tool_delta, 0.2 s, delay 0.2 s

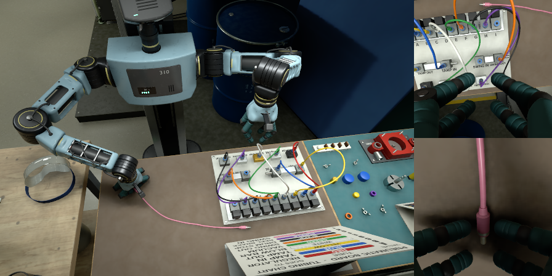R -275 928 407, -12 98 14, -75 0 -66, 20, tips 19 -18 108, 19 18 109, -19 18 109, -19 -19 109. L 168 611 443, 0 99 -12, -100 0 -2, 17, tips 19 16 131, 19 -17 131, -19 -17 131, -19 17 131. Base. Camera 1786, 2 82 57, 100 -3 0

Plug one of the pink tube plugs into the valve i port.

R501500503500500500485t500508500i500492500m500491500r500509500 L500499500500500500501t500500500i500500500m500500500r500500500 B500500500
